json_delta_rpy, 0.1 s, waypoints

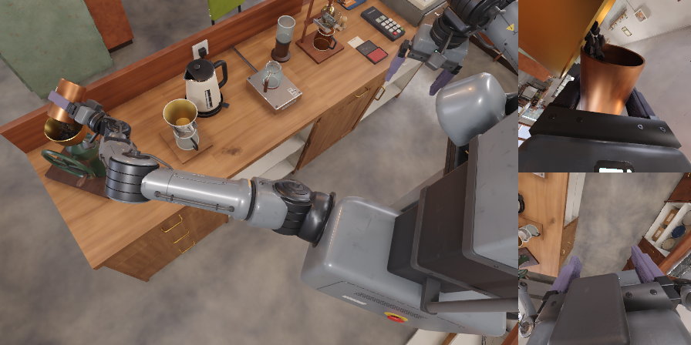R 384 77 681, 0 0 -100, 0 -100 0, 94. L 176 996 391, 21 98 6, -49 5 87, 74. Base. Camera -209 278 1206, 42 8 -90, 34 -94 8

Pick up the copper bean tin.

{"right": {"position": {"x": 0.1, "y": 0.1, "z": 0.1}}, "left": {"position": {"x": -1.7, "y": 0.4, "z": 1.6}, "rotation": {"roll": -0.2, "pitch": -1.6, "yaw": 0.0}, "grip": 0.74}, "base": {"forward": 0.0, "left": -0.8, "turn_left": 0.1}}
